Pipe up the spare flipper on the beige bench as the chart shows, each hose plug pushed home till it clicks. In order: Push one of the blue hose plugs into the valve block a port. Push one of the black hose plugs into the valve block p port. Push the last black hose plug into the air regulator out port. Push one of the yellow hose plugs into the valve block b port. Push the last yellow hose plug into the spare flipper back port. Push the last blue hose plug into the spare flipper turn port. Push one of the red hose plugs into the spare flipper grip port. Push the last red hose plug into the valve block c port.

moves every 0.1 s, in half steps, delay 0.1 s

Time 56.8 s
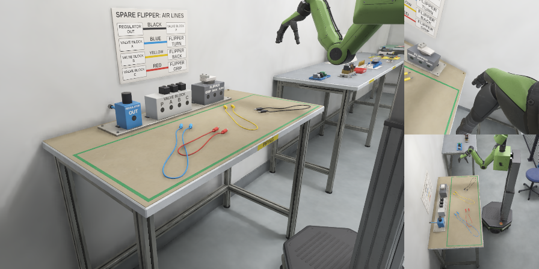C522 R605522616500600500438500578096t515488623i521606624m504606625r487607622e649532566

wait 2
Ri501500500r500489501
Ri502500500m501500500r500458494
Rm502500500r502436467
Rm502500500r503448447
Ri501500500r502476456
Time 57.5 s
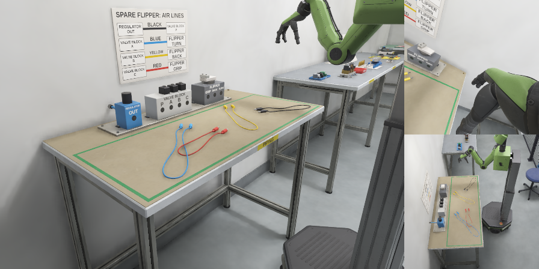C522 R605522616500600500438500578096t515488623i523605624m505606625r488565615e649532566

Rr501496478
Rr500499493
Rr500500495
B500500502
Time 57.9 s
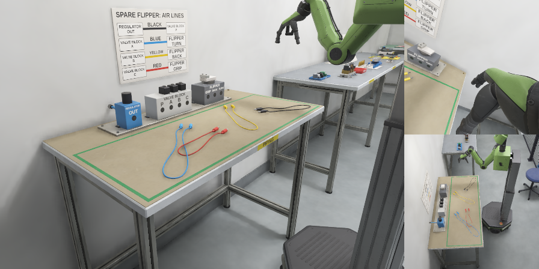C522 R605522616500600500438500578096t515488623i524605624m506606625r490540571e649532566

B500500506
B500500513
B500500519
B500500525
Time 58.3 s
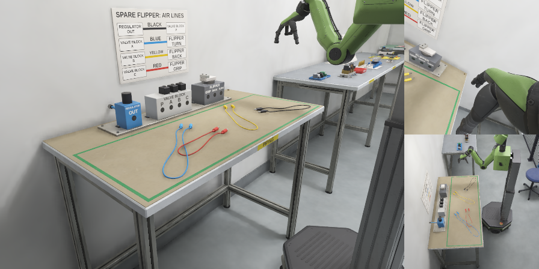C522 R603522616500600500437500578096t515488623i524605624m506606625r490540566e648532566

R498500500 B500500531
B500500537
B500500542
R498500498 B500500547
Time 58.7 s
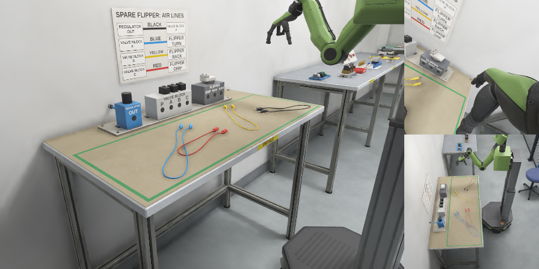C522 R593522611500600500431500572096t515488623i524605624m506606625r490540566e640532565

B500500553
B500500558
B500500562
B500500566
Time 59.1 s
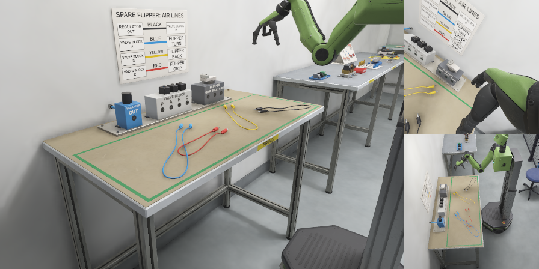C522 R572522598500600500419500559096t515488623i524605624m506606625r490540566e628532561

B500500569
B500500572
B500500575
B500500578
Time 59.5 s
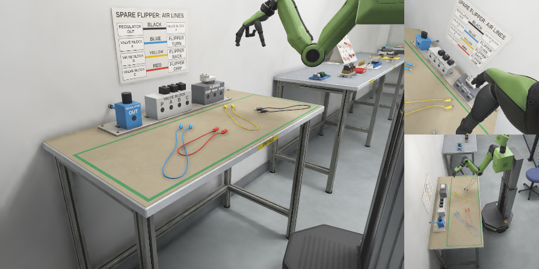C522 R551522578500600499409500541096t515488623i524605624m506606625r490540566e614532554

B500500580
B500500582
B500500583
B500500584
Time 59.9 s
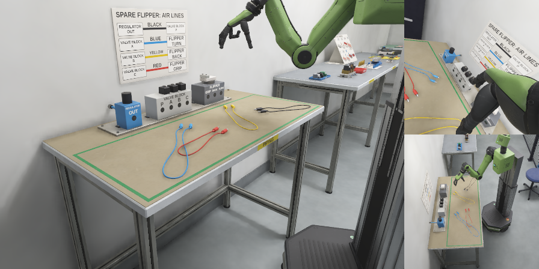C522 R533522550500600499401500517096t515488623i524605624m506606625r490540566e599532542

B500500585
B500500584
B500500583
B500500582
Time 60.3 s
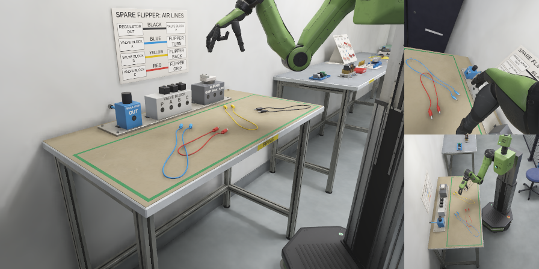C522 R521522516500600500400500491096t515488623i524605624m506606625r490540566e588532526

B500500581
B500500578
B500500576
B500500573
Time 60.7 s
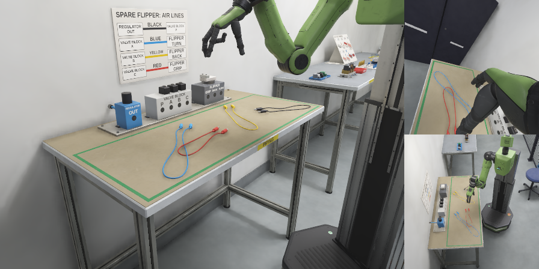C522 R519522482500600500406500467096t515488623i524605624m506606625r490540566e581532508

B500500569
B500500565
B500500561
B500500557
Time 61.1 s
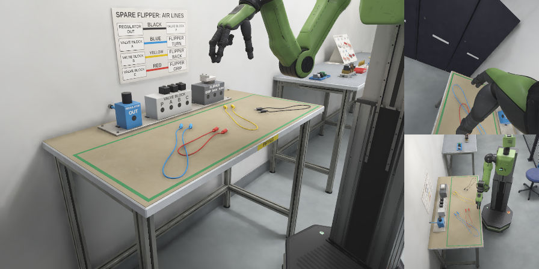C522 R524522453500600500415500448096t515488623i524605624m506606625r490540566e579532491

B500500552
B500500547
B500500542
B500500537
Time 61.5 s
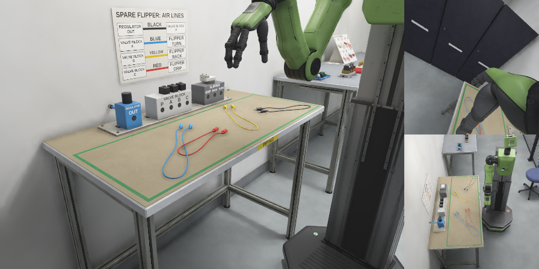C522 R531522432500600500425500434096t515488623i524605624m506606625r490540566e579532479

B500500530
B500500524
R500500502 B500500518
B500500513
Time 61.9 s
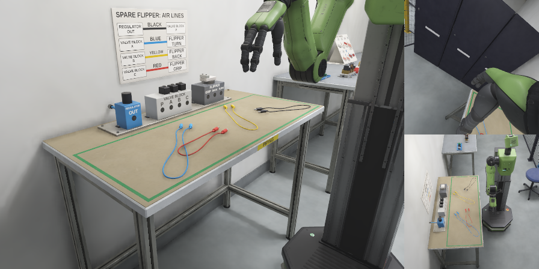C522 R537522421500600500431500428096t515488623i524605624m506606625r490540566e581532471

B500500506
B502500501
B508500500
B516500500
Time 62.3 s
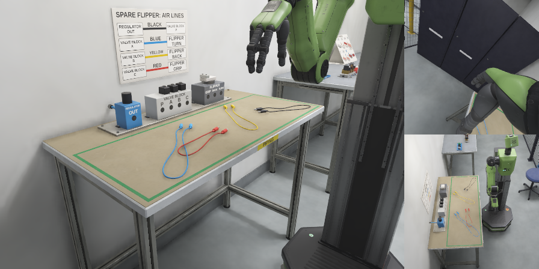C522 R539522417500600500433500426096t515488623i524605624m506606625r490540566e581532469

B525500499
B533500499
R496502496 B540500500
B546500500
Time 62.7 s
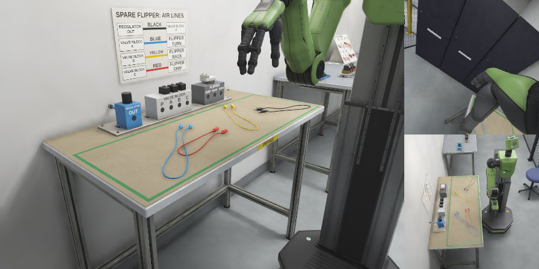C522 R532522410500600500433500426096t515488623i524605624m506606625r490540566e574532462

B552500500
B557500500
B561500500
B564500500
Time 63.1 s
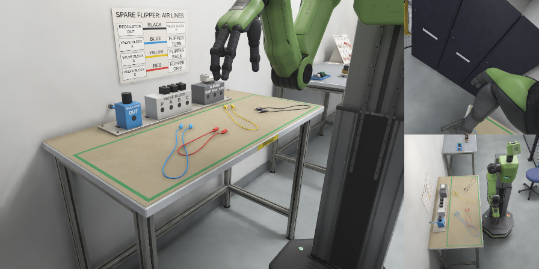C522 R517522393500600500433500426096t515488623i524605624m506606625r490540566e559532445

B568500500
B569500500
B569500500
B570500500
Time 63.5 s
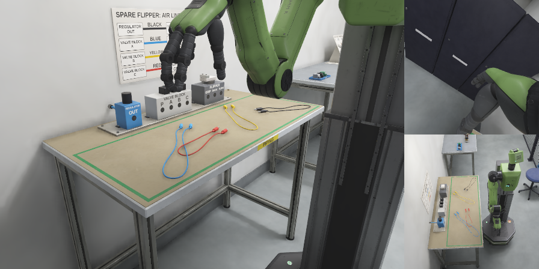C522 R497522371500600500433500426096t515488623i524605624m506606625r490540566e539532423

B568500500
B565500500
B562500500
B558500500
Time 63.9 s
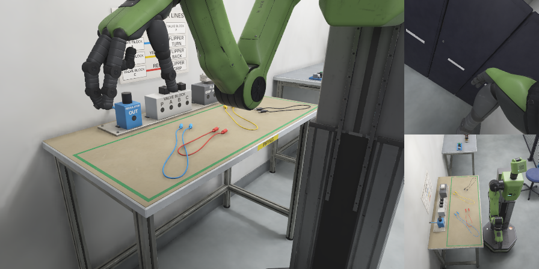C522 R479523351500600500433500426096t515488623i524605624m506606625r490540566e519532401

B554500500
B548500500
B541500500
B534500500
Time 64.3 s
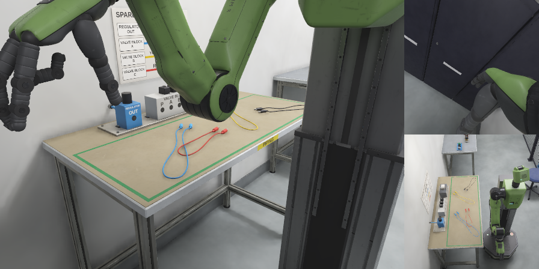C522 R462523333500600500433500426096t515488623i524605624m506606625r490540566e503532383

B526500500
B519500500
B511500500
B503500498
